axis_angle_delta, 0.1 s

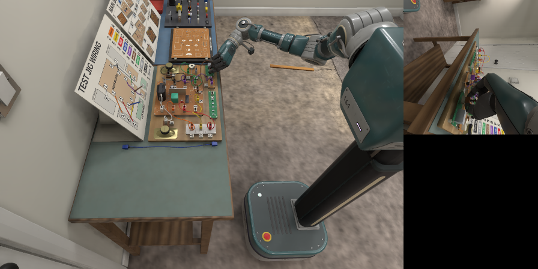R 410 -489 824, 77 3 -64, 4 99 10, 3, tips 13 34 124, 16 59 126, 7 45 63, -10 43 56, -22 42 51. Base. Camera 485 376 1550, -3 -57 -82, -100 2 1

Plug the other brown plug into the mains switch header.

position: -0.1 0.0 -0.5; rotation: 0.36 0.93 -0.02 0.4; gripper: 0.0; thumb: 0.8 1.7 -0.6; index: 0.3 -1.7 -0.6; ring: 0.0 0.0 0.0; little: 0.0 0.0 0.0
base: 0.0 0.0 0.0
